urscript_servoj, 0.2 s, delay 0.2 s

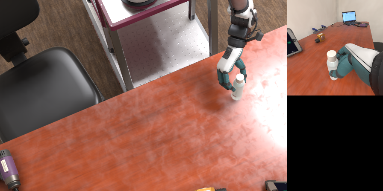R joints -21 40 18 129 -96 60 -145, 760 61 830, 60 11 -80, 18 -98 0, 32, tips 15 21 124, 22 69 126, 4 67 126, -12 62 122. Camera 1298 -404 2326, -39 9 -92, 39 92 -7
servoj([-0.3645, 0.7027, 0.3219, 2.2551, -1.6723, 1.0498, -2.5290])
rq_move(171)
set_thumb([0.015, 0.021, 0.124])
set_index([0.022, 0.069, 0.126])
set_middle([0.004, 0.067, 0.126])
set_ring([-0.012, 0.062, 0.122])

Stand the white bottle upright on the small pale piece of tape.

servoj([-0.3665, 0.7123, 0.3199, 2.2552, -1.6801, 1.0499, -2.5166])
rq_move(210)
set_thumb([0.016, 0.031, 0.123])
set_index([0.021, 0.063, 0.124])
set_middle([0.004, 0.063, 0.125])
